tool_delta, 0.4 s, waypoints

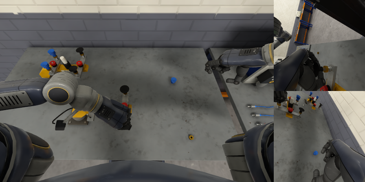R 301 357 262, 0 100 0, -82 0 58, 33, tips 16 14 109, 15 80 110, 6 43 74, -10 40 66, -22 39 60. L -47 444 135, 32 90 31, -76 5 65, 5, tips 18 -32 107, 19 -59 108, 7 -45 63, -11 -43 57, -22 -42 52. Base. Head 0 60. Camera 594, 0 87 50, 100 0 0

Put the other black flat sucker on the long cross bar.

R500500500500500500501t499500501i500500500m500500500r500500500l500500499 L502500501500500500495t500497498i500505498m500500500r500500500l500500500
